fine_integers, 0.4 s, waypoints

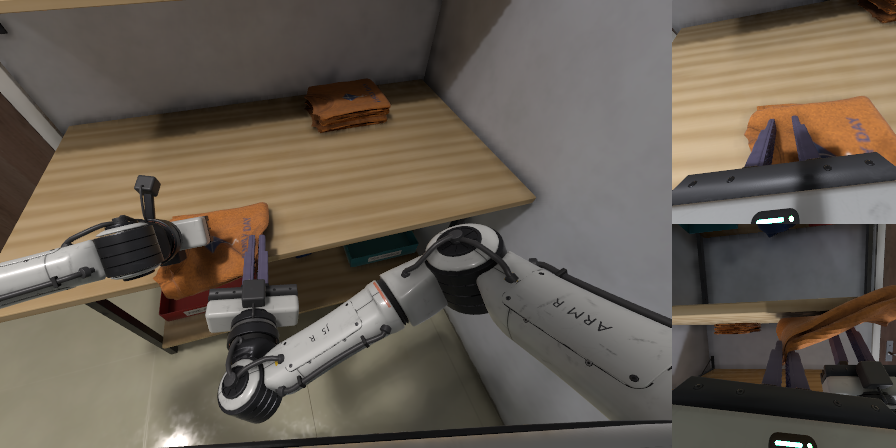R 461 129 845, 97 13 -18, -10 98 17, 7. L 537 282 806, 69 14 -71, 20 -98 0, 30. Base. Head -3 52. Camera 145 -4 1293, 62 -3 -78, -5 -100 0
46092,12929,84476,391,17612,2241,659,53658,28195,80609,-28181,-2798,-11685,3002,0,0,0,-518,9006

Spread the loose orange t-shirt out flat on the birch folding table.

46020,13096,84703,-853,17756,993,567,53666,28292,80409,-28183,-2797,-11684,3000,2,2,-1,-514,9008
